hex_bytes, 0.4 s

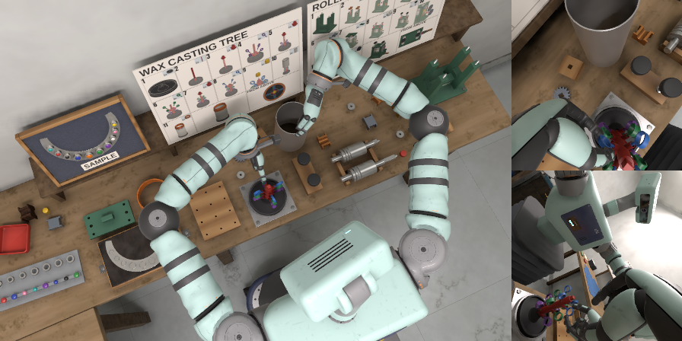R 114 1103 444, -38 87 -32, -18 -41 -89, 18, tips 13 19 104, 13 61 106, 5 37 62. L 18 1202 340, 32 63 -71, 14 -77 -62, 9, tips 13 -24 105, 13 -55 105, 6 -37 59. Base. Camera 1337, 0 96 28, 100 0 0

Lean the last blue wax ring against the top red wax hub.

800800800800800800C7A8008008008008008008008008008148077FD81C79E7BBFFF800800800800800800800800800800800800
